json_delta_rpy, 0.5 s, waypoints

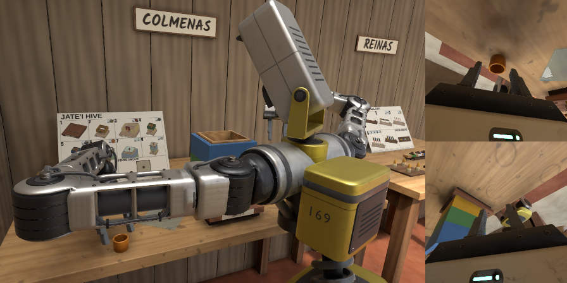R 323 -267 1057, -27 26 -93, -71 -70 1, 43. L 312 351 884, -36 -9 -93, 26 -97 -1, 62. Base. Camera -301 548 1292, 75 -61 -25, -62 -79 4

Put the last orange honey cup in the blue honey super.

{"right": {"position": {"x": -0.3, "y": 0.3, "z": -0.2}, "rotation": {"roll": 0.0, "pitch": 0.2, "yaw": 0.0}}, "left": {"position": {"x": 0.1, "y": -1.1, "z": -15.2}, "rotation": {"roll": -0.4, "pitch": -0.4, "yaw": 0.5}}, "base": {"forward": 0.1, "left": 0.0, "turn_left": 0.0}}
